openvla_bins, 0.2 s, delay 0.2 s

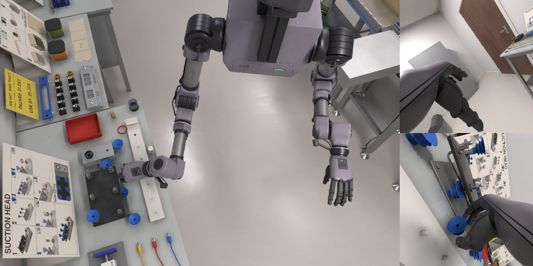R -297 173 1358, -36 0 93, -89 28 -35, 46, tips 15 16 124, 23 77 125, 5 76 125, -11 40 66, -27 37 60. L 477 216 1178, -7 86 50, 10 -49 87, 96, tips 15 12 123, 26 -105 124, 5 -106 125, -16 -106 122, -40 -102 103. Base. Camera 1306, 1 -50 -87

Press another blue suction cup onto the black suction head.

128 132 132 128 128 128 125 128 128 128 128 128 128 128 129 128 128 128 128 128 128 128 128 128 128 128 128 128 255 128 128 128 128 128 128 128 128 128 128 128 128 128 128 128 128 128 128
